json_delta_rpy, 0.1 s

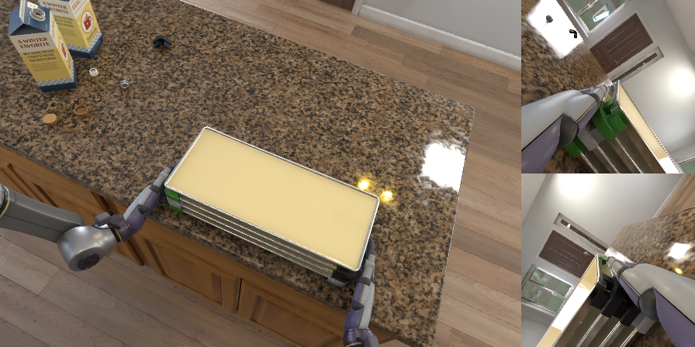R 498 -279 978, 52 85 -1, 84 -52 -17, 30, tips 61 115 82, 34 160 105, 5 163 119, -21 151 117. L 526 73 976, 37 -93 -1, -92 -36 15, 32, tips 56 -116 82, 34 -160 105, 5 -169 113, -21 -151 116. Camera 188 -155 1743, 52 11 -85, 32 -94 8

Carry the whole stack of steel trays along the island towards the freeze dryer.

{"right": {"position": {"x": -0.8, "y": -5.3, "z": 0.8}, "grip": 0.32, "thumb": {"thumb_x": -0.8, "thumb_y": 0.9, "thumb_z": -0.1}, "middle": {"middle_x": 0.0, "middle_y": 1.0, "middle_z": -1.0}, "ring": {"ring_x": -0.8, "ring_y": 1.1, "ring_z": -0.1}}, "left": {"position": {"x": 1.0, "y": 5.0, "z": 0.9}, "grip": 0.32, "middle": {"middle_x": 0.0, "middle_y": -0.4, "middle_z": -1.2}, "ring": {"ring_x": -0.2, "ring_y": -1.9, "ring_z": -0.8}}}
